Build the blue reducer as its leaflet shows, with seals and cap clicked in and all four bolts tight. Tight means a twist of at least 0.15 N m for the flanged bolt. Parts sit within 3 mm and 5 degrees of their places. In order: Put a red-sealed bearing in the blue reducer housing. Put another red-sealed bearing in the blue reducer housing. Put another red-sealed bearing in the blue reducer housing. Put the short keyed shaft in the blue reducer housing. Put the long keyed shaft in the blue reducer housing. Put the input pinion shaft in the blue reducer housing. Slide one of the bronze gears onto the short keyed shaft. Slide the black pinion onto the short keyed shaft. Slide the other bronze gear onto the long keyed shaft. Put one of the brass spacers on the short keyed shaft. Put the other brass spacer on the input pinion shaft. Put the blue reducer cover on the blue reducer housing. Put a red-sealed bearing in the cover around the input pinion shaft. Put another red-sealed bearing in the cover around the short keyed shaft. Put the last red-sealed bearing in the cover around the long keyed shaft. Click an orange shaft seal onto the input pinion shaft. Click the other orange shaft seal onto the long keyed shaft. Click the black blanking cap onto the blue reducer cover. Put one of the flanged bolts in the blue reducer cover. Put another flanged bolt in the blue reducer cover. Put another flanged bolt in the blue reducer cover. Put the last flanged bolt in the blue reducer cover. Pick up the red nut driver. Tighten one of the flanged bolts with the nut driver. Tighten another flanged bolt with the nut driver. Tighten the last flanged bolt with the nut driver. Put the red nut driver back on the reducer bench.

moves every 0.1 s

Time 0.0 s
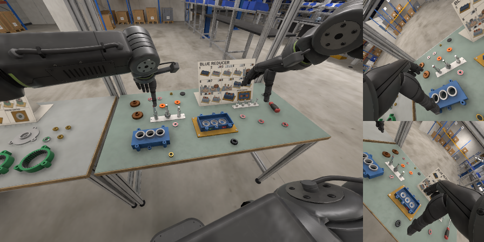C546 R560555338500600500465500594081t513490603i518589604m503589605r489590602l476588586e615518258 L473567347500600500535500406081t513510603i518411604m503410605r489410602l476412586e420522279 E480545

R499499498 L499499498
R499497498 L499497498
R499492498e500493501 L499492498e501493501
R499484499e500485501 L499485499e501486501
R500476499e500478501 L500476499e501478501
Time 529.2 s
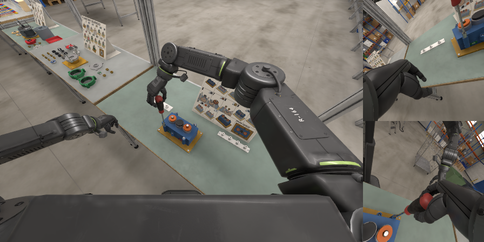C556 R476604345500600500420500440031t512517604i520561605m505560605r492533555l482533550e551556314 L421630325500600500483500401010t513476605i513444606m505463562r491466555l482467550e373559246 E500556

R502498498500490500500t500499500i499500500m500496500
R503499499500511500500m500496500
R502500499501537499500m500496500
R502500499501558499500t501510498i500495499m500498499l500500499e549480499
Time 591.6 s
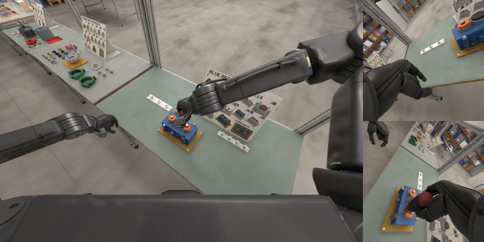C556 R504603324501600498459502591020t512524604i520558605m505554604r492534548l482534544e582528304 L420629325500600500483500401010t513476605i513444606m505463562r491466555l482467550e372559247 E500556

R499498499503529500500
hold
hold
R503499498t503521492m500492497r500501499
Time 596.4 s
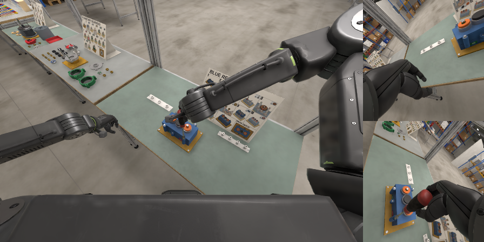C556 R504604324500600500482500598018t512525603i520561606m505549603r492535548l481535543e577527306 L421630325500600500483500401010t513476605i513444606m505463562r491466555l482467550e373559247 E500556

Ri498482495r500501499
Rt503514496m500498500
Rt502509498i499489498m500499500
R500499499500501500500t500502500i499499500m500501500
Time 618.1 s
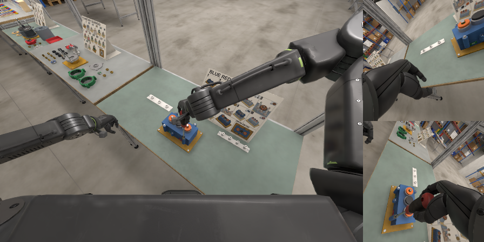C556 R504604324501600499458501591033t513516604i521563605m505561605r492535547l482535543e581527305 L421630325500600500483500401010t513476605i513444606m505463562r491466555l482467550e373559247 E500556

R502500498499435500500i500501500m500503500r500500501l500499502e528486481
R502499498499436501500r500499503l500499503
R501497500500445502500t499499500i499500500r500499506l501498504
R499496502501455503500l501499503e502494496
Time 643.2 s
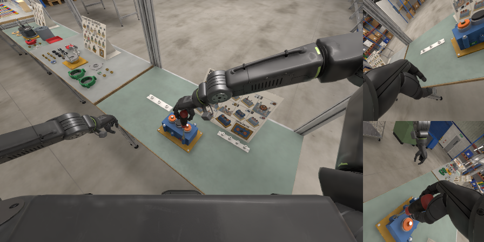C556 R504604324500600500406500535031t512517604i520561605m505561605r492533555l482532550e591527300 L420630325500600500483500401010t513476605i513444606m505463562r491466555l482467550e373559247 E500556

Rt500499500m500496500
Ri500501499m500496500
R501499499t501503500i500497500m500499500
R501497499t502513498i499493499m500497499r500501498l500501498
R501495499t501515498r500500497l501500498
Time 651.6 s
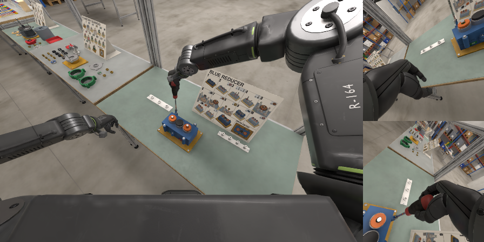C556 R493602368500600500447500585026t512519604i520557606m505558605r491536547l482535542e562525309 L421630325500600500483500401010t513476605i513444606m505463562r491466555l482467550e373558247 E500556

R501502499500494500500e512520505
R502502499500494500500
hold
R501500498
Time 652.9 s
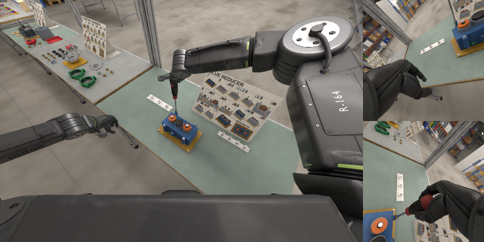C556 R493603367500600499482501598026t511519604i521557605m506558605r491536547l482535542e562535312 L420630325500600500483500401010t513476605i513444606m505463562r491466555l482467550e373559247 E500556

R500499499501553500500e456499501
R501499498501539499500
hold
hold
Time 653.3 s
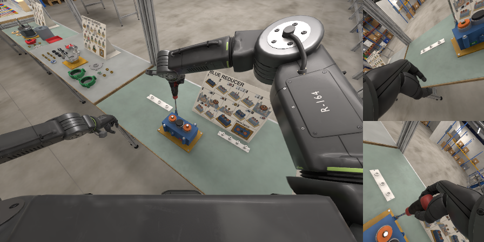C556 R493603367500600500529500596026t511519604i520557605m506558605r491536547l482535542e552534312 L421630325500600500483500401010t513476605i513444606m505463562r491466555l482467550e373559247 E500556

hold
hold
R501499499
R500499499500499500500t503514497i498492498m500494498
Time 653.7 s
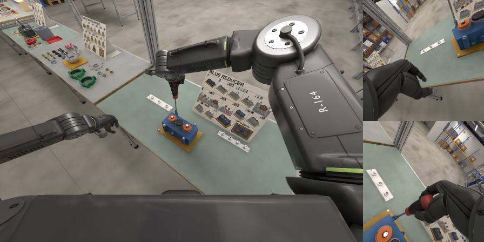C556 R493603367500600500531500595026t511519604i520557605m506558605r491536547l482535542e550534312 L421630325500600500483500401010t513476605i513444606m505463562r491466555l482467550e373559247 E500556

R501499498500497500500t499500500i500499500m500499500
R502499498500496500500t500499500i500501500m500501500
R502500498501495500500t500499500i500502500m500502500
R502500499500484501500t500499500i500502500m500503500
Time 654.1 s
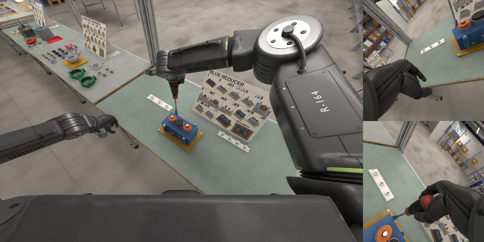C556 R493603367500600500528500596029t511517605i521558605m506559605r491536547l482535542e552534312 L421630325500600500483500401010t513476605i513444606m505463562r491466555l482467550e373559247 E500556

R501500499500464501500t500498500i500503500m500503500e528498499
R501500498500446500500t501496500i500505500m500505500r500499503l500499501
R502499498500436500500t501498500i499504500m500503500l500499504
R502499498500433501500r500499506
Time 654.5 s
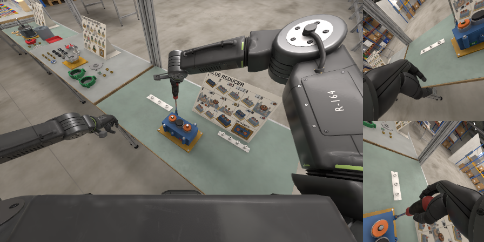C556 R493603367501600499479501598038t512514605i520564605m506564605r492535549l482534544e562534312 L421630325500600500483500401010t513476605i513444606m505463562r491466555l482467550e373559247 E500556

R502498499501434501500r500500504l501499505
R501498500501435502500r500500502
R501498501501436502500t500501500r500500502l500499503
R501498500501435502500
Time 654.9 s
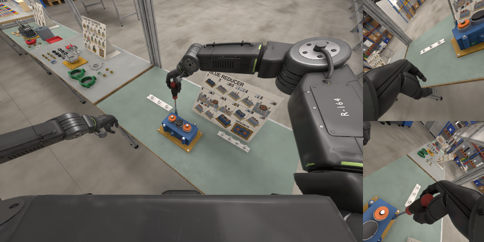C556 R493603367502600499419502559038t512514605i520564605m506564605r492535553l482533549e571544312 L420630325500600500483500401010t513476605i513444606m505463562r491466555l482467550e373558247 E500556

R501499500500433502500r500500502l500500501
R501499498500437503500t500504500i500496500m500496500r500499502e460531507
R500499497500453503500t500505500i500495500m500495500
R500499497500472503500t500505500i500495500m500495500
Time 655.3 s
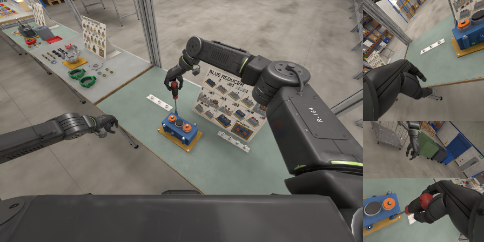C556 R493603367501600500400501494032t512517605i520561605m506561605r492534556l482533550e562555313 L420630325500600500483500401010t513476605i513444606m505463562r491466555l482467550e373558246 E500556

R501499497500485501500t501500500m500495500
R502499498500499500500t500499500i500499500m500495500
R502499499500524499500t501509498i500495499m499498499r500500499
R502499499500547499500t501520495i499491498m499495498r500500498l500500498e539482496
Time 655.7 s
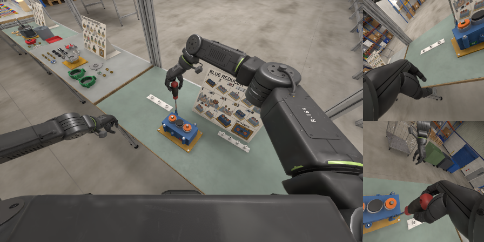C556 R493603367500600500401500490028t512517605i520560606m505556605r492534556l482533550e561556314 L421630325500600500483500401010t513476605i513444606m505463562r491466555l482467550e373558246 E500556

R502499498500561500500t503528491i499487496m499491496r500500497l501500498
R501499497501565502500i498485496m500490496l501500498
R501499496501565502500i498483496m500489496r500500498l501501498e505447494
R500499496501564502500r500500498e491453495
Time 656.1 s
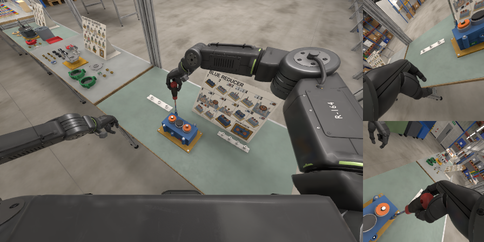C556 R493604367502600500417502556024t511521604i521560606m505555604r492533553l483533547e570544312 L420630325500600500483500401010t513476605i513444606m505463562r491466555l482467550e372559247 E500556

R500499497501565502500t504525491r500500498l500500498e479467498
R501499499501569501500
R501499500502572501500i497484495r500500498l500500498
R501499501502574500500e446493502
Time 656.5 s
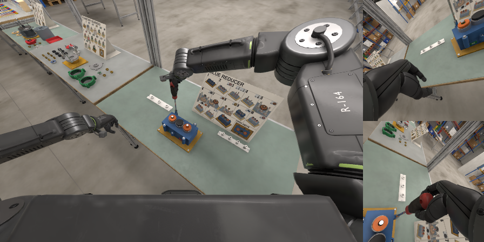C556 R493603367500600498478502598024t511521604i521560606m505555604r492533550l482533545e563534312 L420629325500600500483500401010t513476605i513444606m505463562r491466555l482467550e373558247 E500556

R501498500502560499500t505524492m500491496r500500498l500501498
R500498498502538499500e464496499
hold
Ri497485496m500492497r500501499l500501499
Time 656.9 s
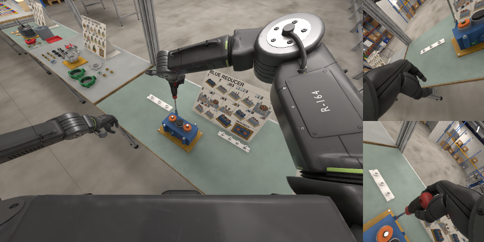C556 R493603367499600500529500596024t512521604i521560606m505555604r492533549l482534543e551533312 L421630325500600500483500401010t513476605i513444606m505463562r491466555l482467550e373559247 E500556

Rt503516496i498488497m500495498
R502499499
Ri498488497r500501499
R501499499500499500500t502509498i499494499m500498499r500501500
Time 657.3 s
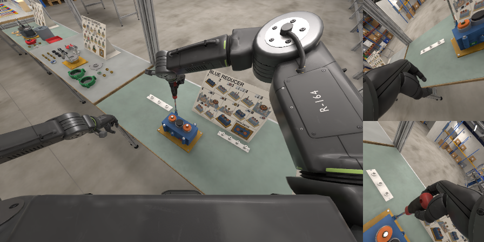C556 R493603367500600500532500595025t512520604i521560606m505555604r492534548l482535543e550533312 L421629325500600500483500401010t513476605i513444606m505463562r491466555l482467550e373558247 E500556

R501499499500497500500t500501500i499500500m500500501r500499500
R501499499500495500500t500499500i500501500m500501500r500499501
R502499499500494500500t500499500i500501500m500502500
R502500499500483500500t500499500i500502500
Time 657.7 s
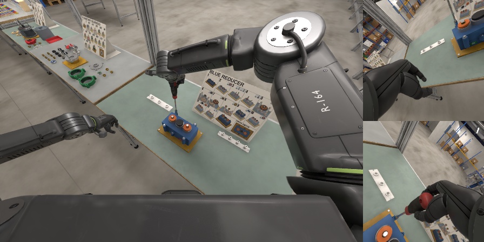C556 R493603367500600500528500596028t512518605i520562606m505556605r492534548l482535543e551533312 L421630325500600500483500401010t513476605i513444606m505463562r491466555l482467550e373558247 E500556

R501500499500465500500t500498500i500503500m500503500e527500500
R501500498500447500500t500495500i500505500m500506500r500500502l500499503
R502499498500436501500t501496500i500502499m500506500r500501504e544505498
R502499498500433501500t501498500i500500499r500500504l500499505
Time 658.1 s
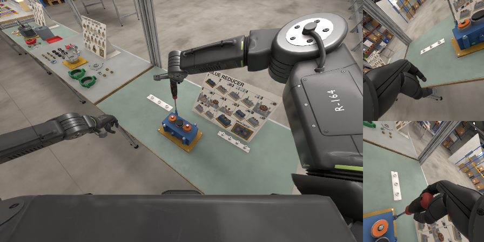C556 R493603367501600499479501598037t512514605i520566606m505562605r492534550l482534545e562533312 L421630325500600500483500401010t513476605i513444606m505463562r491466555l482467550e373559247 E500556

R502498499501434501500i500498500r500499503l500500503
R501498500501436502500r500499503l500500502
R501498501501436502500r499500503l501499502
R501499500500434502500
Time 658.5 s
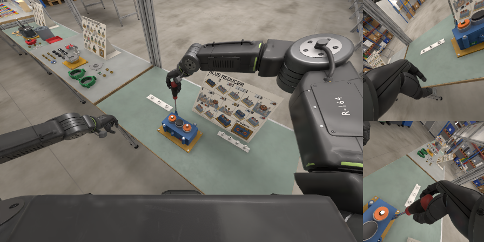C556 R493603367502600500419502559037t513514605i520564606m505564605r492533554l482533548e571542312 L420630325500600500483500401010t513476605i513444606m505463562r491466555l482467550e373558247 E500556

R502499500500432502500l500500501
R501499498500437503500t500504500i499495500m500497501l500500501
R500500497500454503500t500505500i499494500m500496501
R500500496500472502500t500505500i500493500m500495500
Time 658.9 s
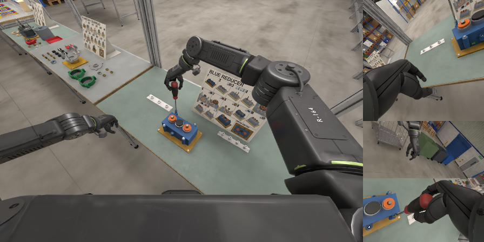C556 R493603367500600500400500494031t513517605i520560606m505561606r491534556l482533550e562555313 L420630325500600500483500401010t513476605i513444606m505463562r491466555l482467550e373558246 E500556

R501500497500486501500t500505500i500495500m500494500
R502499498500499500500t500502500i500498500m500495500
R502500499500524500500t501507498i499495498m500497498r500500499l500500499e522490498
R502500499500547499500t502518495i499490497m500494497r500500498l500500498
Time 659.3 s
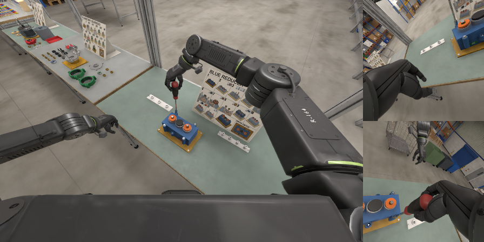C556 R493603367500600501401500490025t513519605i520557606m505557605r491534555l482533550e561556314 L421630325500600500483500401010t513476605i513444606m505463562r491466555l482467550e373558246 E500556

R502499498500561500500t502520494i499490497m500493497r500500497l501500498
R502498496500565502500t502522493i499488496m500492497l501500498
R501498496501564503500t503524492i498487496m500491496r500500498l501501498
R500499496501562502500t503524492i498486496m499490496r500500498
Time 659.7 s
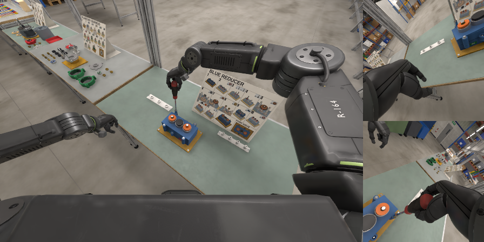C556 R493602367502600500417501556023t512521604i521556605m506556604r491533553l482533547e570542312 L420629325500600500483500401010t513476605i513444606m505463562r491466555l482467550e372558246 E500556

R500499497500563502500r500500498l500500498e479466498
R500499498501567501500t504524492r500500498l500500498
R501498500501571501500
R501499501502574500500m500491497r500501498l500500498e447496503
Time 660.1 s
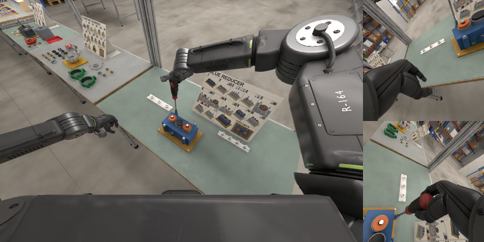C556 R493603367500600498476502597022t512521604i521556605m504556604r492533550l482534545e563533312 L420629325500600500483500401010t513476605i513444606m505463562r491466555l482467550e373558247 E500556

R501498500502562499500t505523492i497487496m500492497r500501498l500501498e448497501
R500498498502540499500t505522493
hold
Rt503521493i498487496m500493497r500501499
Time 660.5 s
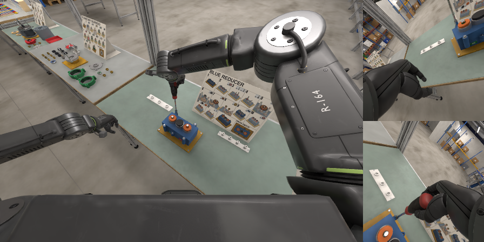C556 R493603367499600500530500595023t513521604i520557606m504555604r492534548l482535543e551532311 L421630325500600500483500401010t513476605i513444606m505463562r491466555l482467550e373558247 E500556

Rt502514496i499491497m501496499
Rr500501499
Rt502511497i499493498m500497499
R501499499500498500500t500504499i499497499m499499499
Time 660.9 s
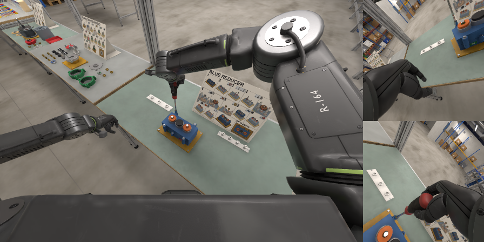C556 R493603367499600500531500595023t513521604i520557605m505556605r492535547l482535543e550532311 L421630325500600500483500401010t513476605i513444606m505463562r491466555l482467550e373558247 E500556

R501499499500496500500t500499500i499500500m499500499r500499500
R502499499500495500500t500499500i500501500m500501500
R502499499500491500500t500499500i500502500m500502500
R502500499500474500500t500498500i500502500m500502500e523506502
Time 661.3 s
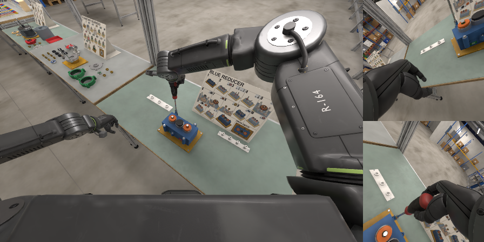C556 R493603367500600500526500597027t513518604i520559605m504558604r492534547l482535543e551532312 L421630325500600500483500401010t513476605i513444606m505463562r491466555l482467550e373558247 E500556

R501500499500455500500t500495500i500505500m500505500r500500501l500500501
R501500498500441500500m500505501l501498502
R502499498500434501500t500498500m501504501r500499505l500499504
R502498498501433501500r500499504l500499503
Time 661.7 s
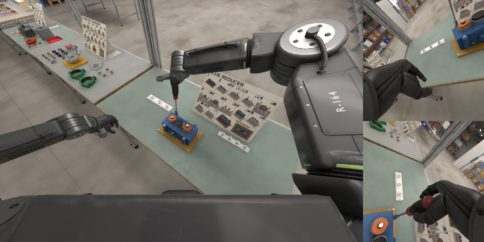C556 R493603367501600499479501598036t513514604i520563606m504562605r492534549l482533544e564536312 L421630325500600500483500401010t513476605i513444606m505463562r491466555l482467550e373559247 E500556

R502498499501435502500
R501498500501436502500m500501500r500500502l500500501
R501499501501435502500l500500501
R501499501500433502500r500500502l500500501
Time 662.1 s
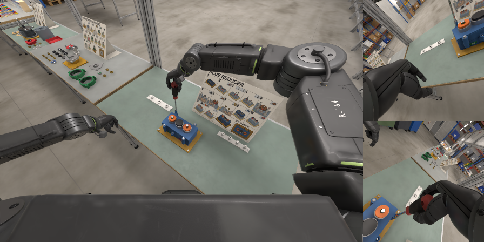C556 R493603367502600500414502551037t513515604i520564606m505564605r492533553l482533547e571546312 L420630325500600500483500401010t513476605i513444606m505463562r491466555l482467550e373559247 E500556

R501500499500432503500t500501500i500498500m500499500r500500502l501500503e463536508
R500499497500445503500t500505500i500494500m500495500
R499499497500464503500m500495500
R500498497500480502500i500494500m500495500
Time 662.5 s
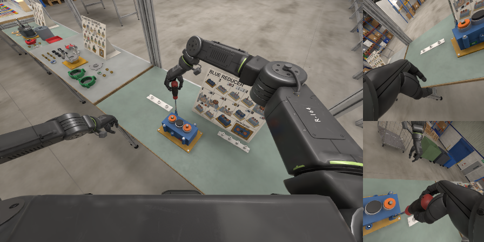C556 R493603367500600500400500490030t513517604i520560606m505560605r492533555l482533550e561555313 L420630325500600500483500401010t513476605i513444606m505463562r491466555l482467550e373558246 E500556

R501499497500490501500t500499500i500499500m500495500
R502499498500511500500t500506499i500496499m500497499
R502500499500537499500t501517496i499492497m500494497r500501498l500500498e532486497
R502499499500556499500t502521495i499491498m500493497r500500497
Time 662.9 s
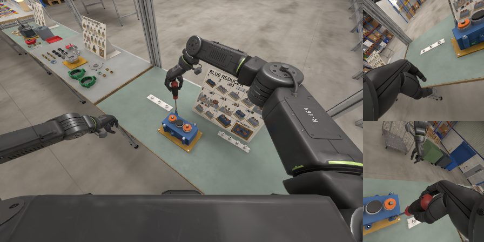C556 R493603367501600500400501496027t512518604i520558605m505558605r492534555l482533550e563555313 L421630325500600500483500401010t513476605i513444606m505463562r491466555l482467550e373558246 E500556

R502499498501564500500t503522494i499490497m500492497
R501499496501564502500t503524492i498488496m500490496r500500498l501500498e513447493
R501499496501563502500t503525492i498487496m499489496r500500498e495447494
R501499497501562502500r500500498l500500498e483458496
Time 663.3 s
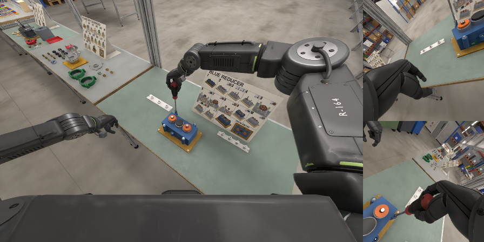C556 R493603367502600500422501563026t512520604i520558605m505558605r492534552l483533547e569540312 L420630325500600500483500401010t513476605i513444606m505463562r491466555l482467550e372558247 E500556

R501499498501565502500r500500498l500500498e477477499
R501499499501569501500
R501499500502573501500r500500498l500500498
R501498500502570500500e447500503
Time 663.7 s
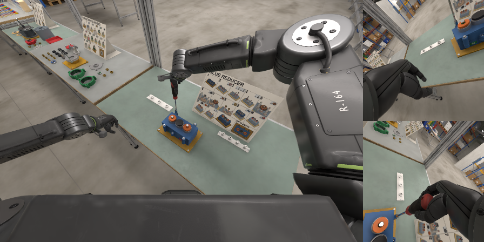C556 R493603367499600498487502599025t512520604i520558605m504557605r492533549l482533545e561533312 L420630325500600500483500401010t513476605i513444606m505463562r491466555l482467550e373559247 E500556

R500498499502551499500
R500498498502529499500
R501498498501512499500t504525491r499501499l500501499
Rt504521493i499488497m500492497
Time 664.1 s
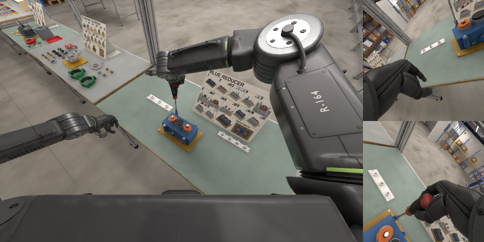C556 R493603367499600500530500595025t512520604i520558605m504557605r492533548l482533544e551534312 L421630325500600500483500401010t513476605i513444606m505463562r491466555l482467550e373558247 E500556

Rt503517496i499490498m501494498
Rr500501499l500501499
Rt502513497i498491498m500494498
R500499498500498500500t501505499i499497499m499498499
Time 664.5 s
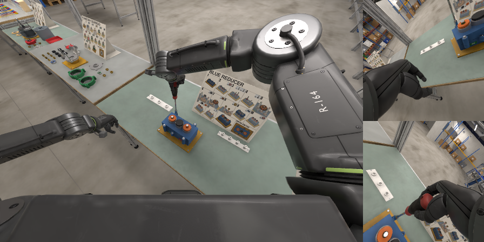C556 R493603367500600500532500595026t513519604i520558605m505558605r492535547l482535543e550534312 L421630325500600500483500401010t513476605i513444606m505463562r491466555l482467550e373558247 E500556

R501500499500496500500t500500499i500501500m499500500r500499501l500499501
R502500499500495500500t500499500i501501500m500501500
R502499499500492500500t500499500i500502500m500502500
R502499499500476500500t500499500i500503500m500503500e518499500
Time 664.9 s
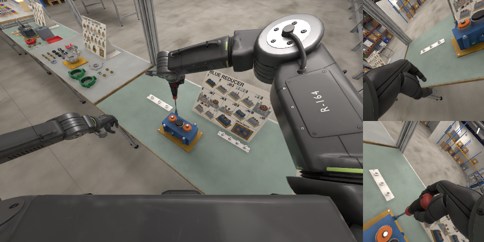C556 R493603367500600500527500596030t513517604i521560606m505559605r492534548l481534544e552534312 L421630325500600500483500401010t513476605i513444606m505463562r491466555l482467550e373559247 E500556

R501499498500457500500t500496500i500504500m500504500
R502500498500441500500t500497500r500500503l500500502e542502498
R502500498500434501500i500501500m501502500r500499503l501499503
R502499498500433501500r500500505
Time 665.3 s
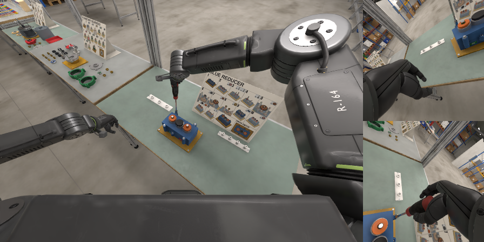C556 R493603367501600499481501598037t512514604i521564606m505563605r492534550l481534545e563534311 L421630325500600500483500401010t513476605i513444606m505463562r491466555l482467550e373559247 E500556

R501498499501435502500r500500504l501498503
R501497500501436502500m500501500
R501498501501435502500l500500501
R501499501501433502500r500500501l500500501
